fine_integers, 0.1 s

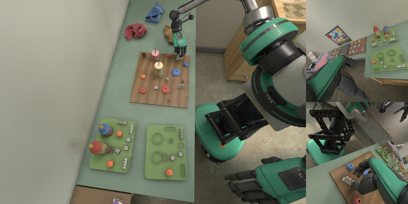R 252 -510 66, 1 9 -100, 8 99 9, 18, tips 15 30 124, 23 63 126, 6 63 125, -10 41 66, -21 39 60. L 438 153 361, 0 0 -100, -100 0 0, 96, tips 15 12 123, 21 -106 124, 4 -106 125, -13 -107 122, -28 -104 102. Base. Camera 655 30 797, -12 -37 -92, -92 39 -3
25163,-50956,6558,1267,31341,1382,1815,1469,3023,12448,2342,6339,12557,608,6335,12509,-981,4058,6587,-2096,3877,6000,43823,15265,36112,22211,-22210,-10,9600,1508,1200,12309,2109,-10567,12423,400,-10621,12529,-1253,-10689,12155,-2814,-10438,10221,0,0,0

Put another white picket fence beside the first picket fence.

25177,-50964,4824,1268,31344,1377,1808,1483,2988,12448,2354,6375,12558,604,6297,12507,-985,4053,6501,-2082,3917,5983,43849,15269,36097,22211,-22209,-14,9600,1508,1199,12309,2109,-10567,12423,400,-10621,12529,-1253,-10689,12155,-2814,-10438,10221,5,5,0
